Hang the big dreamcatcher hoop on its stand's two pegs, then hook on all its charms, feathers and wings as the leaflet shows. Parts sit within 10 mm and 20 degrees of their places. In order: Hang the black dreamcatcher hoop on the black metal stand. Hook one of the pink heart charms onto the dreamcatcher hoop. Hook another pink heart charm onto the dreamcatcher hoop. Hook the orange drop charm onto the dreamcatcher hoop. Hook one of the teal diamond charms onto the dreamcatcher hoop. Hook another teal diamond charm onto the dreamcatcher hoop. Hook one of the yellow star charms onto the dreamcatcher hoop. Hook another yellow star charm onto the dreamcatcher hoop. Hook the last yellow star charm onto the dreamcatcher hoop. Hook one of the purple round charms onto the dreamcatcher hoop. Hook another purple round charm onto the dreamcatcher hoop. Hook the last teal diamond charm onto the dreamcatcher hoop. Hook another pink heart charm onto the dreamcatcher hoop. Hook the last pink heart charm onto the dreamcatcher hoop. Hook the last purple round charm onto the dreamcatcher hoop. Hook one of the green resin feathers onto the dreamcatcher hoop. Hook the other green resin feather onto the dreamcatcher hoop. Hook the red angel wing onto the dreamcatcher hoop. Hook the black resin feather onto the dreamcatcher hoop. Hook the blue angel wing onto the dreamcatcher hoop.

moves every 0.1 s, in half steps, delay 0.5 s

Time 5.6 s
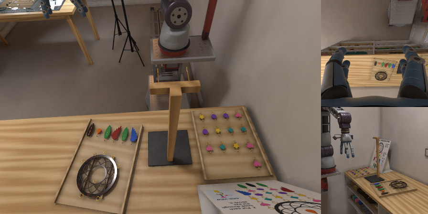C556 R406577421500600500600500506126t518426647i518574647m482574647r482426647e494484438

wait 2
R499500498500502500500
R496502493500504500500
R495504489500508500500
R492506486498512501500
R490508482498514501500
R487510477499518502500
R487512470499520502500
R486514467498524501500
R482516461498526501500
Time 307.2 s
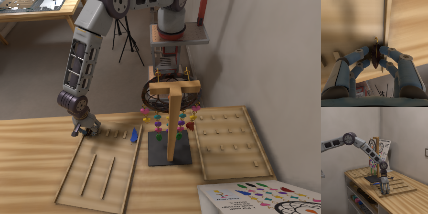C556 R412678337486599501402486514024t519480647i518520646m482519646r482480647e461555397

hold
hold
hold
R500498500
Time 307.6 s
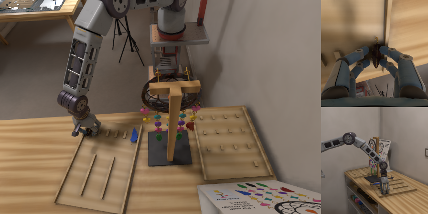C556 R413678337486599501402486514024t519480647i518520647m482520647r482480647e462555397

R498496499
R496496501
R494498502
R494502502
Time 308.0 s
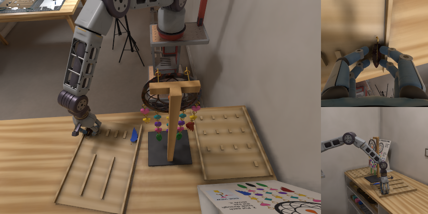C556 R413678337486599501402486514024t519480647i518520647m482520647r482480647e462555397

hold
R500504500
R500504500
hold
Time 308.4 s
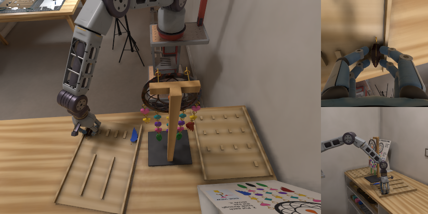C556 R413677337486599501402486514024t519480647i518520647m482520647r482480647e461555397

hold
R502500499
R504500501
R506502500
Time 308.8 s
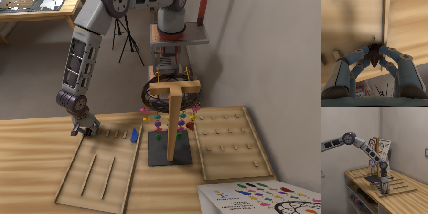C556 R412678337486599501402486514024t519480647i518520647m482520647r482480647e461555397

hold
R506500498
R506498498
R506500498
R504500499
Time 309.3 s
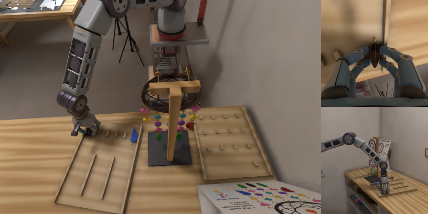C556 R412678337486599501402486514024t519480647i518520647m482520647r482480647e461555397

hold
hold
hold
R498500501
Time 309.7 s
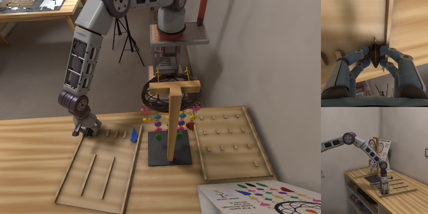C556 R414678337486599501402486514024t519480647i518520647m482520647r482480647e462555397

R496502501
R496504501
R498504501
hold
R500504500
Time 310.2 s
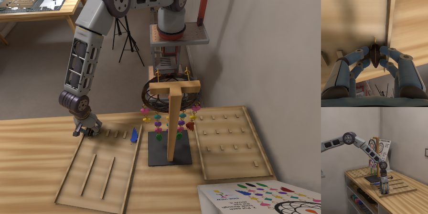C556 R414678337486599501402486514024t519480647i518520647m482520647r482480647e462555397

hold
hold
hold
Rt500503500i500498500m500498500r500502500
